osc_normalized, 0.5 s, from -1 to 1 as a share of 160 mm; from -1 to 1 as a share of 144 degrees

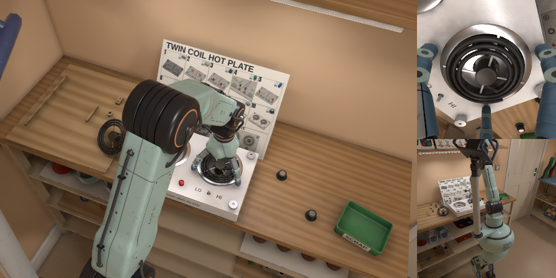R 430 -78 73, 1 0 -100, 50 -87 1, 142, tips 0 -82 146, 71 41 146, -71 41 147. Base. Camera -177 -218 1030, 57 17 -80, 35 -94 5

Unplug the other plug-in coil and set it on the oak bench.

[0.004, 0.001, 0.002, 0.000, 0.000, 0.000, -0.66, 0.000, 0.069, 0.002, -0.108, -0.064, 0.003, 0.055, -0.027, -0.001, 0.000, 0.000, 0.000]
